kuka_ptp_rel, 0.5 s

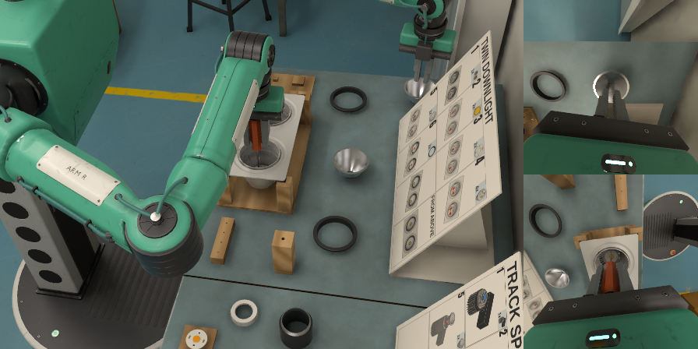R joints 86 28 -79 113 -90 100 -8, 491 -60 948, -1 -1 -100, -100 -4 1, 25. L joints 84 20 -80 42 -100 92 -78, 806 251 881, 0 0 -100, 98 -17 0, 9. Torso joints 560. Base. Camera 738 -957 1868, -18 65 -74, 98 19 -6

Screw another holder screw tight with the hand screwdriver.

R: PTP_REL {A1 0.34, A2 -0.74, A3 0.26, A4 -0.19, A5 0.14, A6 0.19, A7 -9.93}
R: GRIP(0.0)
L: PTP_REL {A1 0.00, A2 -0.07, A3 -0.01, A4 -0.14, A5 0.00, A6 -0.01, A7 -0.07}
L: GRIP(9.8)
